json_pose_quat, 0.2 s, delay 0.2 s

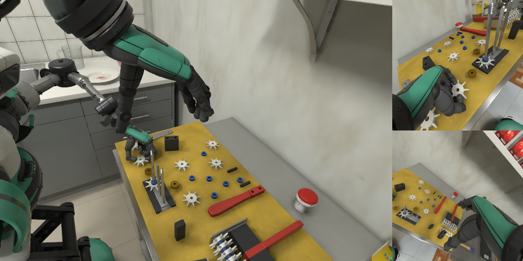R 394 -302 434, 0 0 -100, 100 0 0, 96, tips 15 -12 123, 21 106 124, 4 106 125, -13 107 122, -28 104 102. L 426 -3 57, -15 -34 -93, -92 39 1, 15, tips 18 -24 107, 18 -65 107, 6 -44 67, -10 -40 59, -21 -39 54. Base. Camera 299 -564 613, 42 69 -59, 87 -49 6
{"right": {"position": [0.394, -0.302, 0.434], "rotation": [0.000, -0.708, -0.707, 0.000], "gripper": 0.096, "thumb": [0.015, -0.012, 0.123], "index": [0.021, 0.106, 0.124], "middle": [0.004, 0.106, 0.125], "ring": [-0.013, 0.107, 0.122], "little": [-0.028, 0.104, 0.102]}, "left": {"position": [0.426, -0.003, 0.057], "rotation": [0.161, 0.544, -0.817, 0.104], "gripper": 0.015, "thumb": [0.018, -0.024, 0.107], "index": [0.018, -0.065, 0.107], "middle": [0.006, -0.044, 0.067], "ring": [-0.010, -0.040, 0.059], "little": [-0.021, -0.039, 0.054]}, "base": [0.000, 0.000, 0.000]}

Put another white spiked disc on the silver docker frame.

{"left": {"position": [0.429, -0.018, 0.129], "rotation": [0.155, 0.538, -0.824, 0.087], "gripper": 0.000, "thumb": [0.018, -0.027, 0.106], "index": [0.019, -0.061, 0.106], "middle": [0.006, -0.045, 0.064], "ring": [-0.010, -0.042, 0.058], "little": [-0.021, -0.040, 0.052]}}
